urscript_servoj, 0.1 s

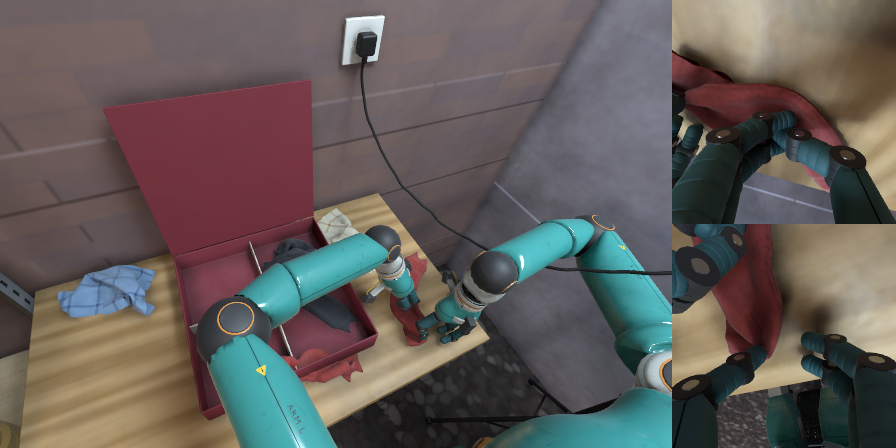R joints 99 62 -57 137 88 -90 -157, 365 -90 769, 1 15 -99, -30 -94 -14, 30, tips 0 -24 146, 12 23 147, -12 23 147. L joints 122 43 -85 96 109 -61 -100, 464 -78 758, -17 -37 -91, 98 7 -20, 0, tips 0 -3 141, 12 2 143, -12 1 143. Torso joints 298. Base. Camera 224 278 1447, 56 -34 -75, -43 -90 8
servoj([1.7221, 1.0783, -0.9885, 2.3833, 1.5316, -1.5758, -2.7319]) # right
rq_move(195) # right
set_thumb([0.000, -0.024, 0.146]) # right
set_index([0.012, 0.023, 0.147]) # right
set_middle([-0.012, 0.023, 0.147]) # right
servoj([2.1306, 0.7452, -1.4911, 1.6745, 1.8980, -1.0664, -1.7371]) # left
rq_move(255) # left
set_thumb([0.000, -0.003, 0.141]) # left
set_index([0.012, 0.002, 0.143]) # left
set_middle([-0.012, 0.001, 0.143]) # left
set_torso([0.298])
set_base([0.000, 0.000, 0.0000])

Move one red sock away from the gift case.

servoj([1.7465, 1.0821, -0.9681, 2.4045, 1.5709, -1.5898, -2.7047]) # right
servoj([2.1253, 0.7440, -1.4947, 1.6719, 1.8945, -1.0643, -1.7403]) # left
set_thumb([0.000, -0.024, 0.125]) # left
set_index([0.012, 0.020, 0.132]) # left
set_middle([-0.012, 0.018, 0.133]) # left
